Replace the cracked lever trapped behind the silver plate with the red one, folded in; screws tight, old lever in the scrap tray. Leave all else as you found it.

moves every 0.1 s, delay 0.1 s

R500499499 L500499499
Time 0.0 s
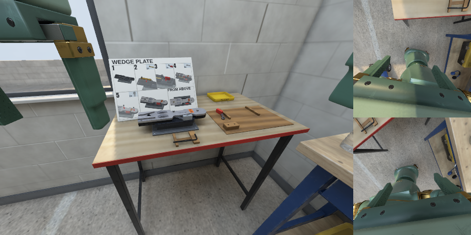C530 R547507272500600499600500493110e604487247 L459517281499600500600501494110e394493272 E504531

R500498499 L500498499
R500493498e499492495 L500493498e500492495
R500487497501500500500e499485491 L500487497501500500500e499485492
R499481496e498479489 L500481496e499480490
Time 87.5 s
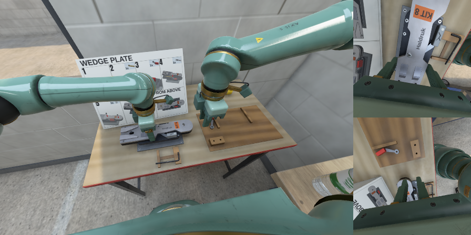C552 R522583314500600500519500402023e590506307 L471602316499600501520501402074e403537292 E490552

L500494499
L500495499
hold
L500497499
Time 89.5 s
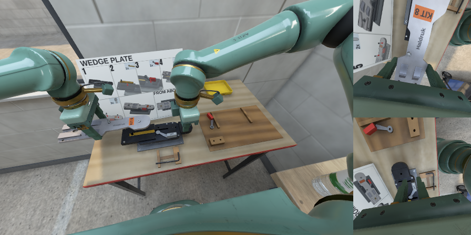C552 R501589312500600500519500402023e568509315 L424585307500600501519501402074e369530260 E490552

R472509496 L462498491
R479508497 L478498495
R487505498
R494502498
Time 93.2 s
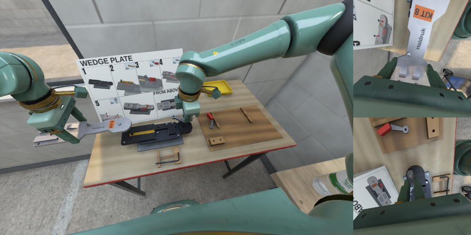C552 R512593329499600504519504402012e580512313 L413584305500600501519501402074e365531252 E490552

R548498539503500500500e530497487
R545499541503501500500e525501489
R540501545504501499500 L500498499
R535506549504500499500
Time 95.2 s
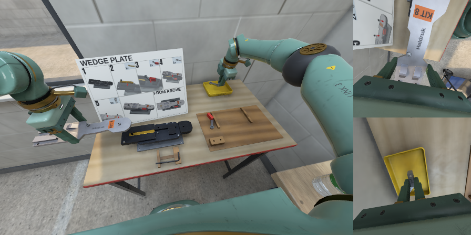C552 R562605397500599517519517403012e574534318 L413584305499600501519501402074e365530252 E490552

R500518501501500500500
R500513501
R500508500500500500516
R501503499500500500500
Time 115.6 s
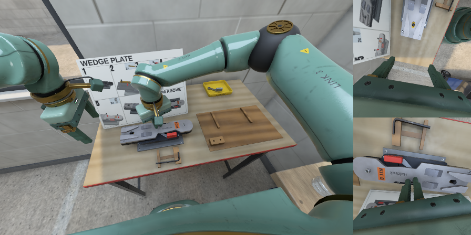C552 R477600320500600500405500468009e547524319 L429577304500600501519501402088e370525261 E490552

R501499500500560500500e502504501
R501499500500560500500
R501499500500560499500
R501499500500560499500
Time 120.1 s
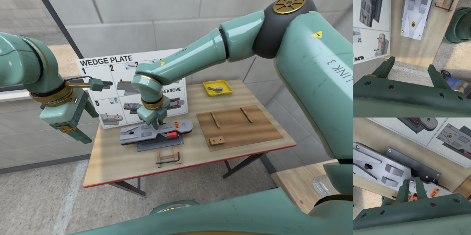C552 R477599321500600499560500580019e544514317 L429577304500600501519501402088e370524261 E490552

hold
R500499499500525500482
R500499500500550500500
R501500500500559499500
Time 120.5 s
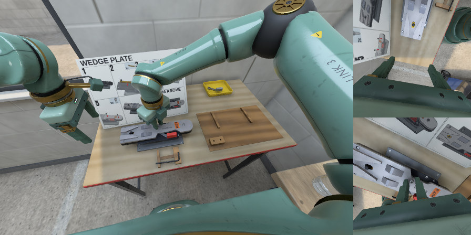C552 R477599321500600499578500562009e544515317 L429577304500600501519501402088e370525261 E490552

R501500501500560499500
R501500501500560500500
R501500501501560500500
R501499501501560500500
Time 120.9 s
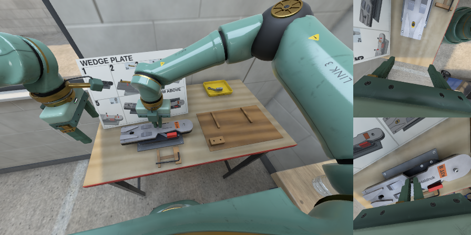C552 R478599321500600499597500477009e544516317 L429577304500600501519501402088e370525261 E490552

R501499501501560500500
R501500501500560500500
R502500501500560500500
R502500501501559499500
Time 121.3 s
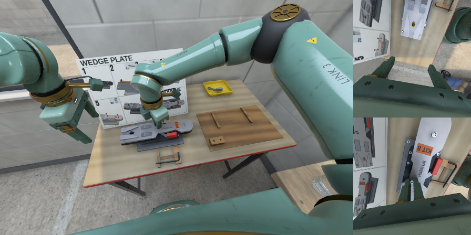C552 R478599320499600499543500410009e545518318 L429577304500600501519501402088e370525261 E490552

R502500501500559499500
R502500501500560500500
R502500501501560500500
R502500501500560499500
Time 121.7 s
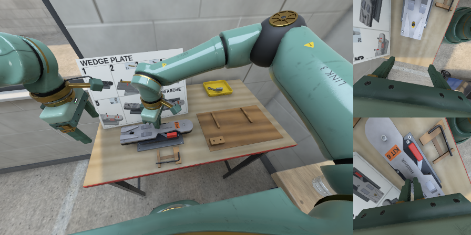C552 R477599320499600500456500410009e546521318 L429577304500600501519501402088e370525261 E490552

R502500500500560499500
R502500500500560499500
R502500500500560499500
R502500500500560499500
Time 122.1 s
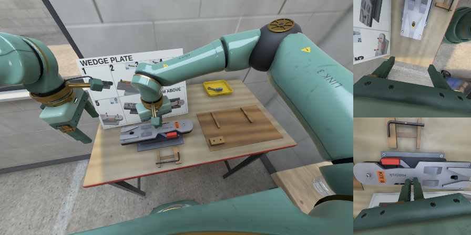C552 R477599320500600500402500478009e547524319 L429577304500600501519501402088e370524261 E490552

R502500500500560499500
R501500500500560499500
R501500500500559499500
R501500500500559500500
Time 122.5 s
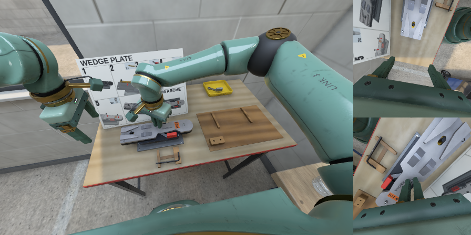C552 R477599321501600500422500563009e548528319 L429577304500600501519501402088e370524261 E490552

R501500501500560500500
R501500501500560499500
R501500501500556500500
R501500501500535500500
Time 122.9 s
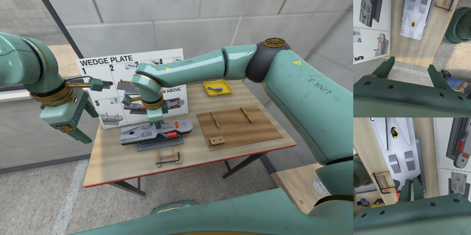C552 R477599321501600499500501600009e549533320 L429577304500600501519501402088e370525261 E490552

hold
R501500501501502500500
hold
hold
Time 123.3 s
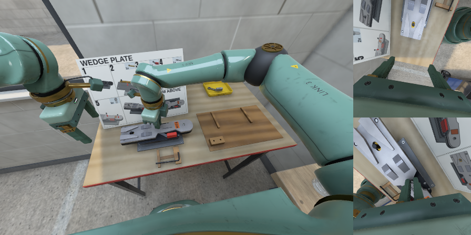C552 R477599321501600499521500598009e549533320 L429577304500600501519501402088e370525261 E490552

R500500500500500500500
hold
hold
hold
R500500500500500500500
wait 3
R500500500500495500514
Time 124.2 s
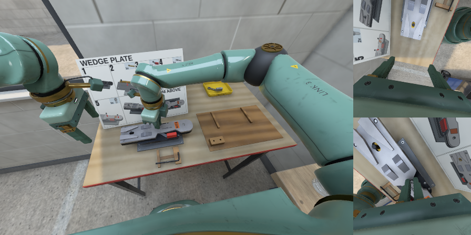C552 R477599321501600499522501598009e549533320 L429577304500600501519501402088e370525261 E490552

R501500500500474500509
R501500500500452500500
R501499500500442500500
R500499499500440500500
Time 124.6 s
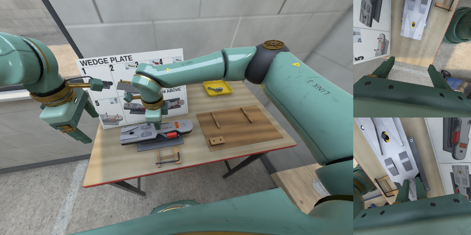C552 R477600321501600500474501596018e548530320 L429577304500600501519501402088e370524261 E490552

R500499499500440500500
R500499499500441500500
R500499500500440500500
R500500499500440500500
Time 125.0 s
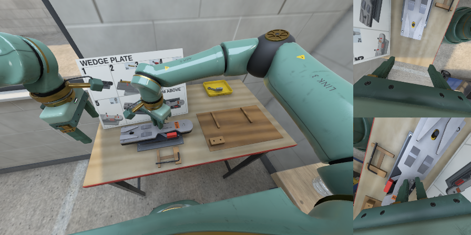C552 R477599320501600500408501539018e547525319 L429577304500600501519501402088e370524261 E490552

R500499500500441501500
R500500500500441500500
R500499499500440500500
R500499499500440500500
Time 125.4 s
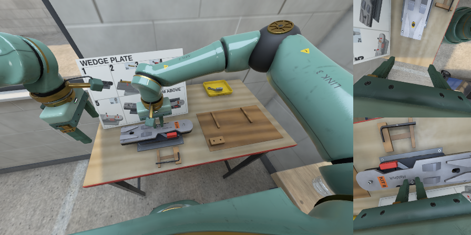C552 R477600320500600501412501453018e546522319 L429577304500600501519501402088e370524261 E490552

R500499500500440500500
R501500500500440500500
R501500499499440500500
R500499499499441500500
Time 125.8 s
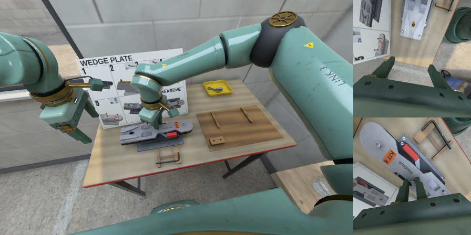C552 R478600320500600500483500402018e545519318 L429577304500600501519501402088e370524261 E490552

R500499500500441500500
R500499500500440500500
R500500499500440500500
R500500500500440500500
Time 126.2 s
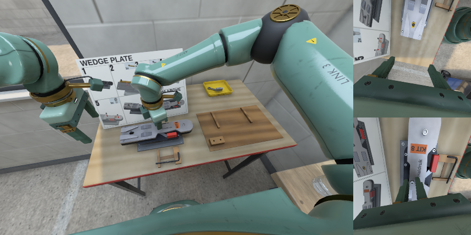C552 R478599321500600500566500425018e544517317 L429577304500600501519501402088e370524261 E490552

R501499500499441500500
R501499500499441500500
R500499500500440500500
R499500499500440500500
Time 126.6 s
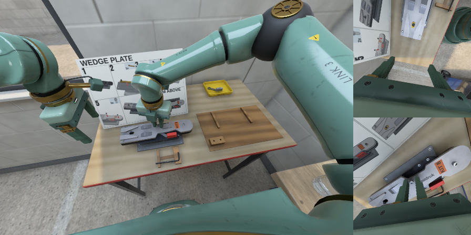C552 R478599321500600499600500505018e544515317 L429577304500600501519501402088e370524261 E490552

R500500499500440500500
R501499500500444500500
R501499500500465500500
R500499499500488500500
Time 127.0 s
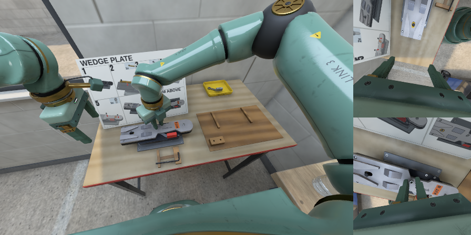C552 R478599321501600499564500577018e544514317 L429577304500600501519501402088e370524261 E490552

hold
hold
R500500500500525500482
R500500500500550500500
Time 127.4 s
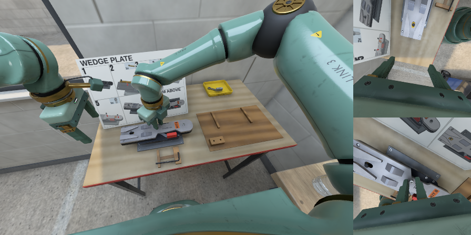C552 R477599321501600499564500577017e543515317 L429577304500600501519501402088e370524261 E490552

R501500501500559500500
R501500501500560500500
R501500501501560500500
R501500501501560500500
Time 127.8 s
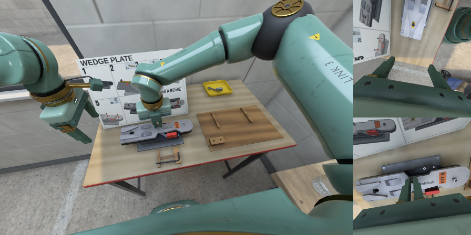C552 R478599321500600499600500500008e544516317 L429577304500600501519501402088e370524261 E490552

R501500501500560500500
R501500501500560500500
R501500501500560499500
R502500501500560499500
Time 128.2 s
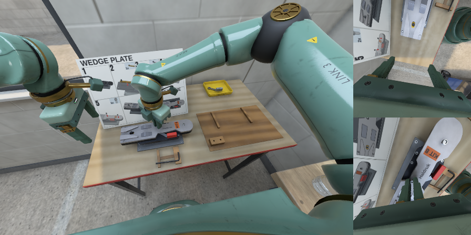C552 R478599320499600499562500422008e545518318 L429577304500600501519501402088e370525261 E490552

R502500501501560500500
R502500501501560500500
R502500501500560500500
R502500501500560499500
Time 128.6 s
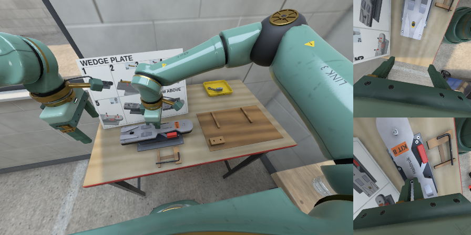C552 R478599320499600500478500403008e546520318 L429577304500600501519501402088e370524261 E490552

R502500500500560499500
R502500500500560499500
R502500500500560500500
R502500500500560500500
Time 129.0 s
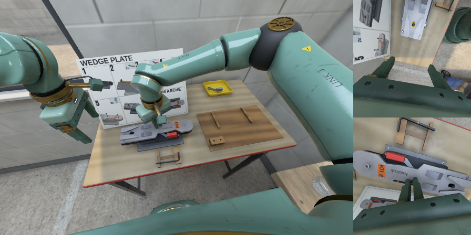C552 R477600320500600500410500457008e547523319 L429577304500600501519501402088e370524261 E490552

R502500500500560499500
R501500500500560499500
R502500500500560499500
R502500500500559500500
